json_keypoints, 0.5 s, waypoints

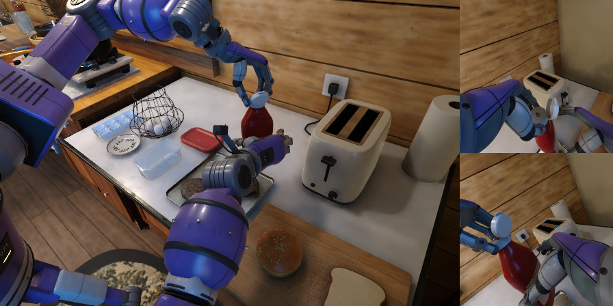R 581 208 212, -6 90 -42, 100 7 0, 96, tips 15 -12 123, 21 106 124, 4 106 125, -13 107 122. L 580 240 303, 10 -29 -95, -94 -35 0, 31, tips 14 -24 124, 20 -71 125, 4 -69 125, -12 -64 122. Camera 484 -301 613, 3 76 -65, 99 -10 -7
{"right": {"points": [588.5, 99.1, 262.3, 523.3, 203.6, 211.4, 639.1, 211.7, 211.8], "thumb": [15.0, -12.0, 123.1], "index": [21.1, 105.7, 124.2], "middle": [4.0, 106.2, 125.3], "ring": [-12.5, 106.7, 121.6]}, "left": {"points": [567.4, 275.1, 417.6, 556.0, 231.3, 303.6, 603.8, 249.0, 303.4], "thumb": [14.0, -24.1, 123.6], "index": [19.5, -71.1, 125.1], "middle": [3.6, -69.1, 124.6], "ring": [-12.4, -64.0, 121.7]}}

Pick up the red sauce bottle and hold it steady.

{"right": {"points": [588.4, 121.5, 252.3, 522.2, 225.4, 201.3, 637.8, 234.5, 201.8], "thumb": [14.9, -11.9, 123.1]}, "left": {"points": [567.2, 275.5, 419.5, 562.8, 234.9, 305.2, 596.9, 247.6, 305.1], "thumb": [18.7, -63.1, 106.7], "index": [19.8, -43.2, 115.1], "middle": [4.7, -56.7, 120.0], "ring": [-12.5, -64.0, 121.7]}}
